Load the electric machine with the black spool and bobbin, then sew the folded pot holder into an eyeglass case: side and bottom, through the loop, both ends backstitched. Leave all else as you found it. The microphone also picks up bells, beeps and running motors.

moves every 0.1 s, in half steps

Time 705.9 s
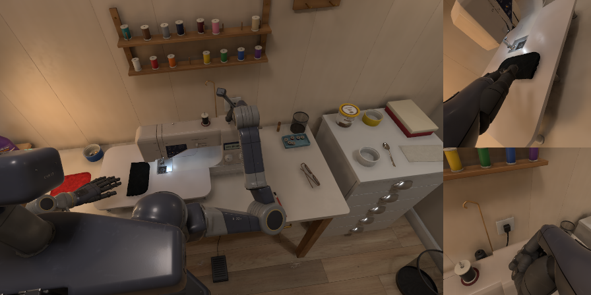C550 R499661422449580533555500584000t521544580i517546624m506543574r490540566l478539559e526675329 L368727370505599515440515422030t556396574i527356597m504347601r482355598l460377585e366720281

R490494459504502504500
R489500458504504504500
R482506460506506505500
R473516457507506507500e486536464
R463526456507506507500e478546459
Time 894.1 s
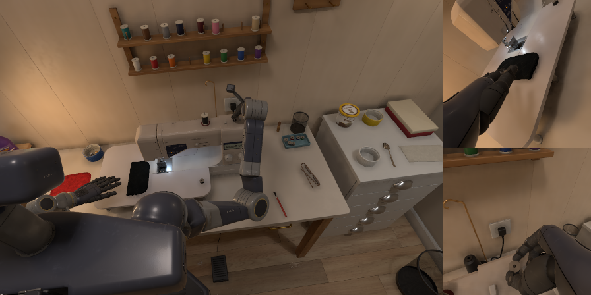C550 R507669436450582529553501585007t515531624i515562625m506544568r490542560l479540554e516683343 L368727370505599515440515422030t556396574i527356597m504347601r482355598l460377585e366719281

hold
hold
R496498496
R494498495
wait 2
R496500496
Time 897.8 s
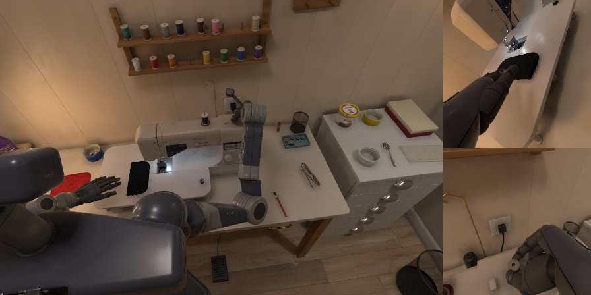C550 R506673435450582529553501585005t516533624i516561625m506544568r490542561l479540554e515686341 L368727370505599515440515422030t556396574i527356597m504347601r482355598l460377585e366719281

R498498498
R498500498
R498502498
hold
R498500498
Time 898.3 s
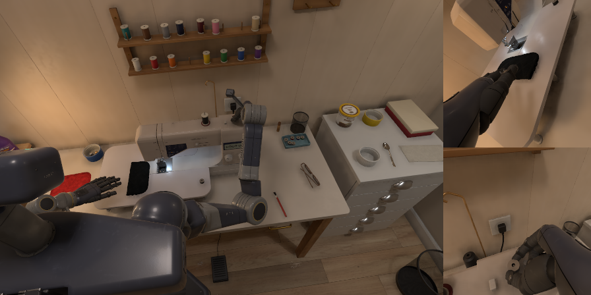C550 R507673435450582529553501585005t516532624i516561625m506544568r490542561l479540554e515686341 L368727370505599515440515422030t556396574i527356597m504347601r482355598l460377585e366719281

hold
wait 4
R498500498
hold
R498500496
hold
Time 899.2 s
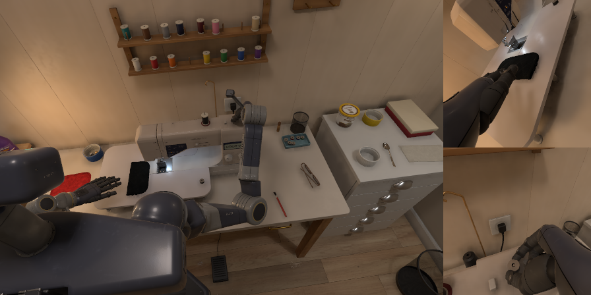C550 R507674435450582529553501585005t516532624i516561625m506544568r490542561l479540554e515686341 L368727370505599515440515422030t556396574i527356597m504347601r482355598l460377585e366719281

R498500496
R498500498t501503499
R498502498
Rt500503499
hold
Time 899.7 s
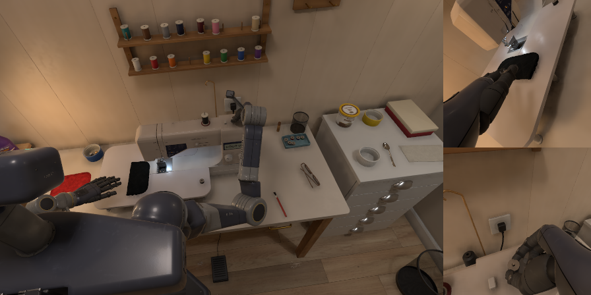C550 R507674435450582529553501585005t516533624i516561625m506544568r490542561l479540554e515687340 L368727370505599515440515422030t556396574i527356597m504347601r482355598l460377585e366719281

hold
Rt500501500i500498500
Rt501500500i500500501
Rt500498500i500501500
Rt500497500i500503499
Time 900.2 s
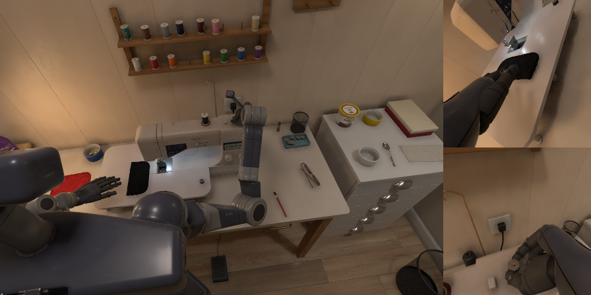C550 R507674435450582529553501585006t516532624i516562626m506544568r490542561l479540554e515687340 L368727370505599515440515422030t556396574i527356597m504347601r482355598l460377585e366719281

Rt500496500i500504499
Rt500495500i500505500m500500502r500500501l500500501
Rt499496500i499504500m500499503r500500502l500499502
Rt499497500m500499504l500499503
Ri499502500r500500502
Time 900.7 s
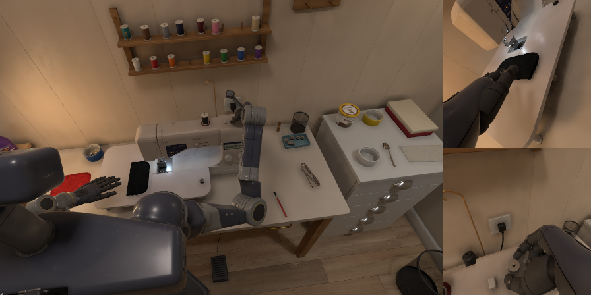C550 R507674435450582529553501585015t516526624i515568625m506543572r490542562l479539557e515687340 L368727370505599515440515422030t556396574i527356597m504347601r482355598l460377585e366719281

Rm500500502r500500502l500500502
R498496498m500501502l500500502
R498490498r500500502
R498486498r500499501
R498484498m500500501
R498484498r500499501
